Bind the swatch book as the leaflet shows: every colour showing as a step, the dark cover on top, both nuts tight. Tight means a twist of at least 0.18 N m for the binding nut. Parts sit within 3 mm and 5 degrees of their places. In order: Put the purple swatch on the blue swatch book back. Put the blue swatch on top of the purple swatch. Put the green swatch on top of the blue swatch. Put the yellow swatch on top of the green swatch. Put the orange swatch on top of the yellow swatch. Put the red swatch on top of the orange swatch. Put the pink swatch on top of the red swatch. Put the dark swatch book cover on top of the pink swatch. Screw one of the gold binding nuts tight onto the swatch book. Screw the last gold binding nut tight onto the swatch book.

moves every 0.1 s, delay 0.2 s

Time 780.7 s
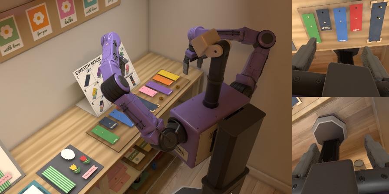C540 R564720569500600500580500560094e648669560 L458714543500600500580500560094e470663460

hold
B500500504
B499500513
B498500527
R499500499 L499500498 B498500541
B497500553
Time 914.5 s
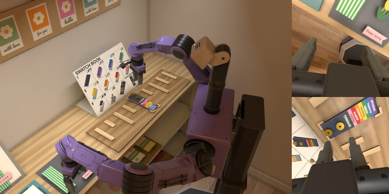C540 R488746577500600500557500418036e541655522 L426757419500600500529500596094e492683371

hold
hold
hold
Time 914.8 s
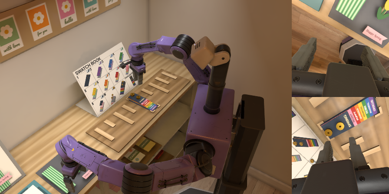C540 R488746577500600500557500418036e541655522 L426757419500600500529500596094e492683371

done
